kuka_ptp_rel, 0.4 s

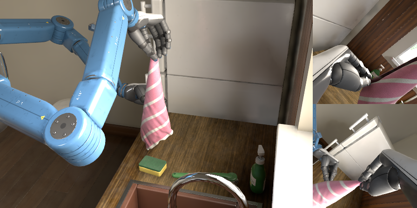R joints 85 71 -56 122 83 -72 1, 664 -321 451, 34 -14 -93, 68 72 14, 0, tips 18 59 177, 31 73 179, 5 72 178, -18 70 173, -39 73 155. L joints 77 22 -108 98 135 26 29, 703 -256 185, -10 -99 -14, -100 10 1, 0, tips 20 -58 177, 31 -73 179, 6 -72 178, -18 -70 173, -39 -73 155. Torso joints 483. Camera 105 -1440 1001, 38 77 -52, 88 -47 -4

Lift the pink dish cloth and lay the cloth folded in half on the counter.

; hold
